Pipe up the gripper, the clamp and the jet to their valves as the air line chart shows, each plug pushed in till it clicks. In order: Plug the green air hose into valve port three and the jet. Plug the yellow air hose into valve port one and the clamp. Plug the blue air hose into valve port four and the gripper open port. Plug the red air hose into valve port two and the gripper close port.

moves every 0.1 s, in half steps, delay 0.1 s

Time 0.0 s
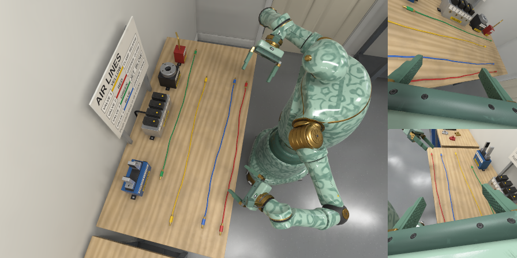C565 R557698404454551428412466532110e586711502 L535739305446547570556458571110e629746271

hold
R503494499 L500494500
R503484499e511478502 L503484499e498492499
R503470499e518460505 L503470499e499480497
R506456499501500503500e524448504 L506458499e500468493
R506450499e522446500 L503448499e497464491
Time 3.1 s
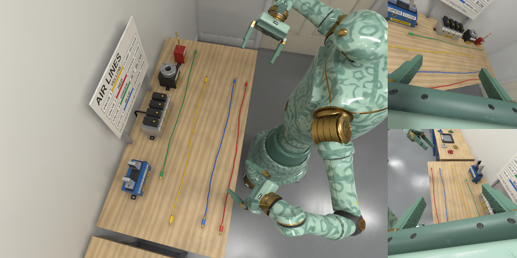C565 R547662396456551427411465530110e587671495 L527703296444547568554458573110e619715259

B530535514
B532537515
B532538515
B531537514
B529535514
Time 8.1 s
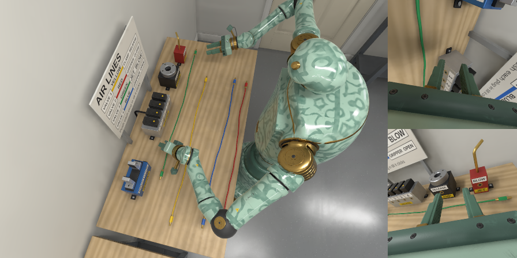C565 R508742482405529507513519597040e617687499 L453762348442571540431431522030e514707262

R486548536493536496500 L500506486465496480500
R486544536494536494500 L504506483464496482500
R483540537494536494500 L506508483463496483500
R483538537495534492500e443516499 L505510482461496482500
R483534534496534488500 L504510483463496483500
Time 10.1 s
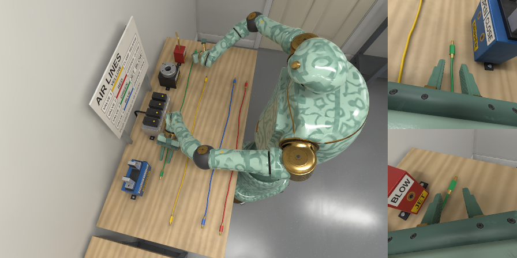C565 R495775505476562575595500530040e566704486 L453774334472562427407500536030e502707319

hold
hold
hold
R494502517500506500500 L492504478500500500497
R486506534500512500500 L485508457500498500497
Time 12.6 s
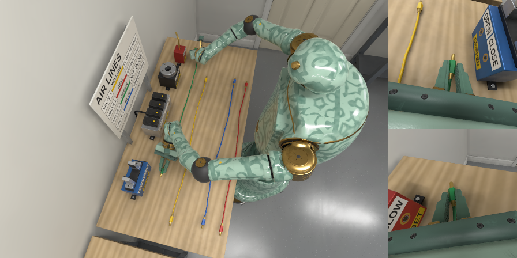C565 R494774513479562576596500527014e566704486 L453770322467563429410500543014e499702303

R508460491500472500500 L523434541497536501500
R508462491500470500500 L519444548499538502500
R508462488500470500500 L518450557500538500500
R509462487500470500500 L516458563500538500500
R506460487500470500500 L515464569500540500500
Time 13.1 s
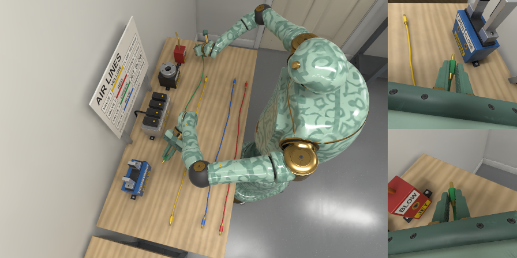C565 R496764510459561568586500551014e578697494 L458756335445562444429500570014e498694300

R506462487498470499500 L516472572499540502500
R503462485498470499500 L516478575499540502500
R504462483500470500500 L517484577500540500500
R502462482500470500500 L516490579500540500500
R499468476500470500500 L515496581500540500500
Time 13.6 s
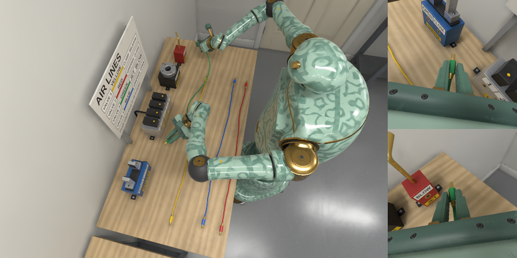C565 R497754506443562554569500573014e590691498 L461751355429562467458500591014e498693305

R494476472500470500500 L513502580500540500500
R491500473500470500500 L513508580502540501500
R489522476500470500500 L514514578502540501500
R489536484500470500500 L514520578502540501500
R490540486498470499500 L512524577500540500500
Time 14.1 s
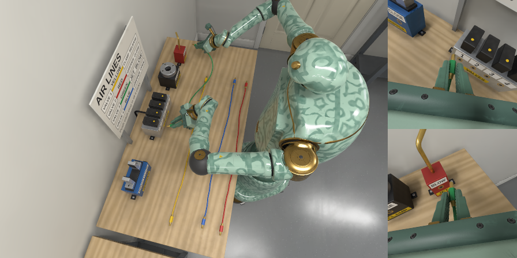C565 R494756500430561537547499588014e594691499 L465753376422562494492500600014e498697311

R490538489497470501500 L512530577500540500500e504506524
R492540490499472502500e494504498 L512536574500540500500e504506527
R490544493500476500500e485508497 L508548572502532501500
R487546494500480500500 L504560567503522499500
R488546497 L496562550501512498500
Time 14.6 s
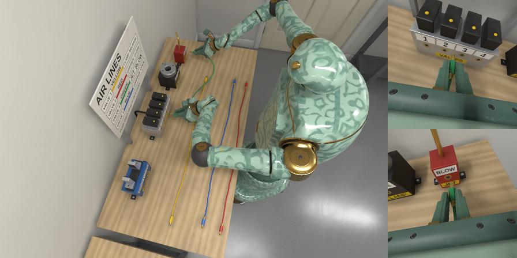C565 R491767498424561520525500597014e592693498 L467765396423562517522500598014e501701320

R490536501500496500500 L492550531
R496518500 L493528510
R498504499 L498512499
hold
L501500498
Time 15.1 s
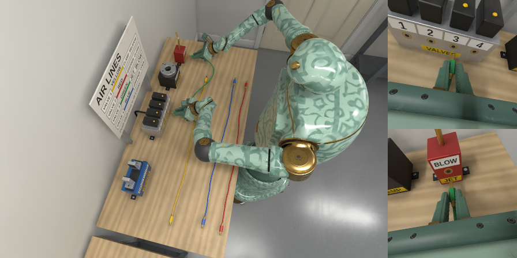C565 R489772498423561518523500597014e589696497 L466772399424562519524500597014e503705324

hold
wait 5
R492492502500498500500 L491502499500502500500
R482488502500496500500 L481504500502506501500
R477490502 L477504502502506501500
R479494503 L479502503500504500500
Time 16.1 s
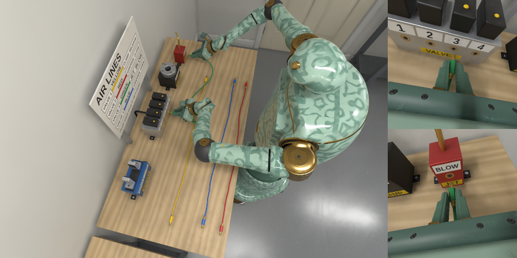C565 R486770498423561517522500598014e587695497 L462773400424562521526500596014e502705324

R483496504 L483500504
R488498504 L486500503
R486500503 L489498502
R483498504 L486498503
R481496504 L481498504
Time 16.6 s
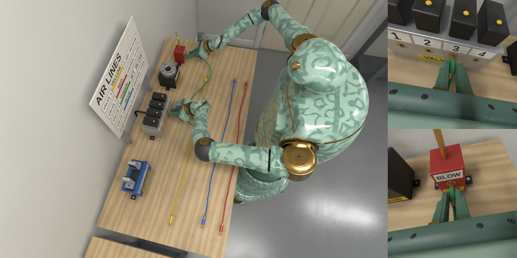C565 R482770499423562517522500598014e583695496 L459773400425562521527500596014e503705325

R477496506 L477498506
R472496506 L474498507
R472496506 L474498507
R471496508 L474498507
R476496508
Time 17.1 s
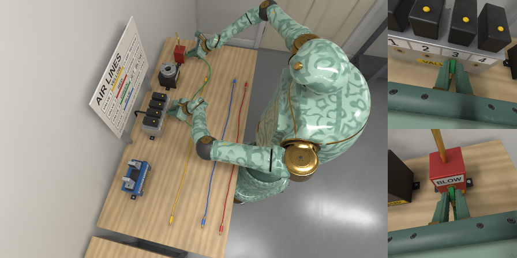C565 R480770500424563517522500598014e580694495 L456773401426563521527500596014e503704326

R485496505 L492500505
R494496501 L499500502
R498496499 L504500500
R501498498 L508500498
hold
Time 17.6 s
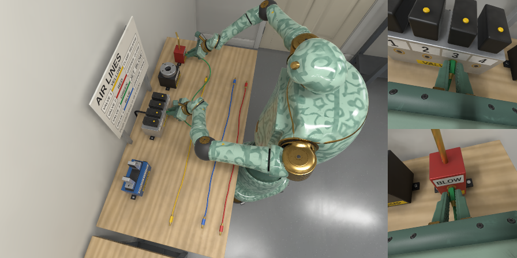C565 R480770500423562517522500598014e581695495 L456773401424562521527500596014e503705325

hold
R507496497
R515496495
R522496492
R528496490500498500500
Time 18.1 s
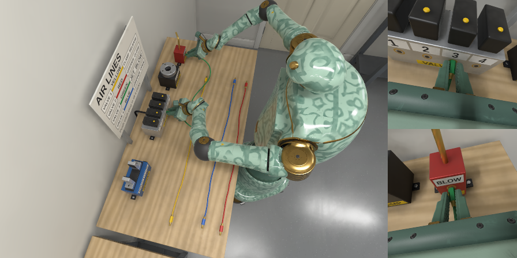C565 R482770500423561518523500597014e583696496 L456773401424562521527500596014e503705325

R522500492
R509500497
R497500501
R494498501
R491496503
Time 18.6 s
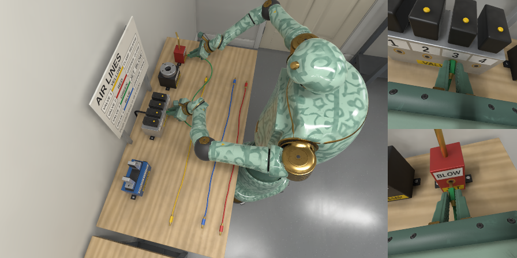C565 R483770499423561517521500598014e585695496 L456773401424562521527500596014e503705325

R486496503
R481498504
R478498505
R474498507
R469498508
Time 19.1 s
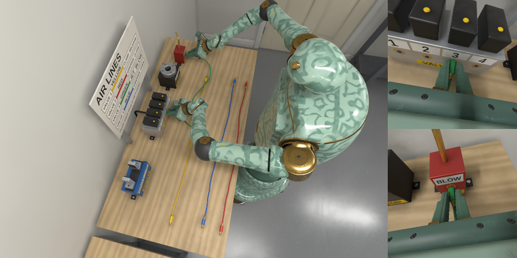C565 R481770500424563516521501598014e581695495 L456773401424562521527500596014e503705326

R471496508
hold
R492494502
R502494501
R506494499
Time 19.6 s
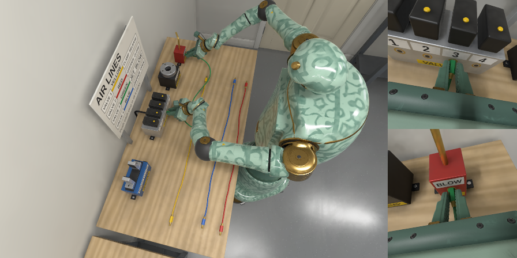C565 R479771500424563517522500598014e580695495 L456773401424562521527500596014e503705325

R508494495
R508494495
hold
hold
R508496495500498500517 L506500499500500500517
Le501494503
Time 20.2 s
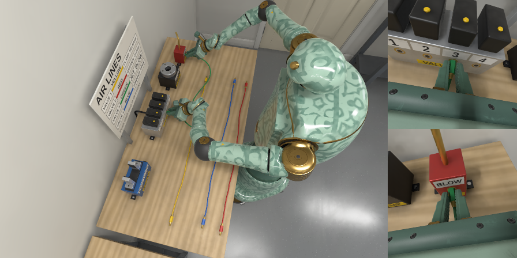C565 R479771500423562517522500598014e581695495 L456773401424562521527500596019e503705325

hold
hold
R507492497 L507490493
R520476491 L520472480
R531464482500508500500 L528458456500498500500
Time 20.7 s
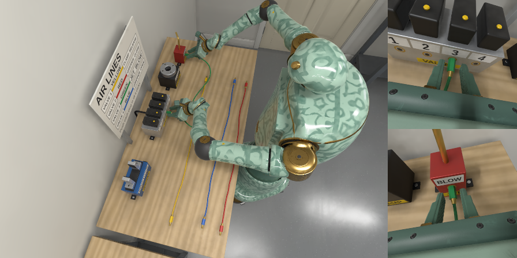C565 R481769500423562517521500598031e584694496 L458771400424562521527500596031e502702323

R535460475500518500500 L529456429500490500500
R530468472498526499500 L521464411501480498500
R523476472498530499500 L512474408501470498500
R517484473499534497500 L505482411500462500500e495496463
R516488472499534497500 L503488414498460499500
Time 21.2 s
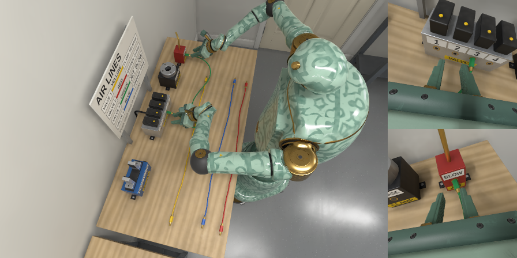C565 R489761493428563531540500592031e587692497 L463762381422562510512499599031e499699308

R517490470499534497500 L500492415498458499500
R517492466499534497500 L501494413498458499500
R516494465499534497500 L501496413500458500500
R514496464498534499500 L500498412500460500500
R513498465498534499500e449508479 L501500413498460499500
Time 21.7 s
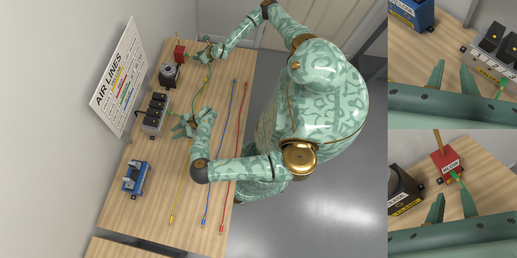C565 R494759485442565549565500576031e579695494 L464760359424562482476499597031e499700300

R514502464498534499500 L500500415498458499500
R512502463498534499500 L500502415500458500500
R512506463497534498500 L500504415500458500500
R511506464497534498500 L500504415498458499500
R511506464497534498500 L500506415498460499500
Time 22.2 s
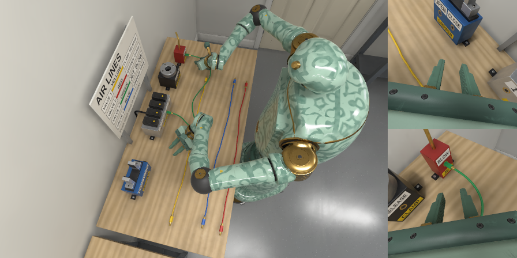C565 R497760476460567562585501553031e566698488 L464761337435563457444499583031e500700292

R512508463498534499500 L500508415500460500500
R512508463498534499500 L501508417500458500500
R512510463498534499500e449504460 L501508417500458500500
R511510464498534499500 L502510420500460500500
R511512464498534499500 L502512420500462500500
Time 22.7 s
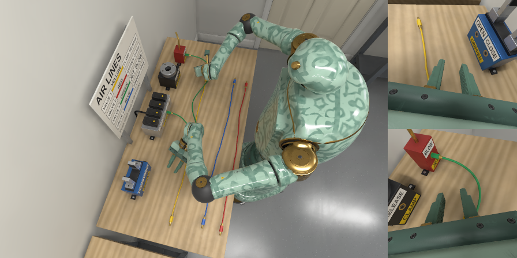C565 R500762467481569570597500525031e554701478 L464763315455563436418499557031e501698285

R512514463496534500500 L500514422501462498500
R511516464497534501500 L500516422501460498500
R511516464497534501500 L502518423500460500500
R513520465497532501500 L503522421500464500500
R512526467497528501500 L499528416500470500500
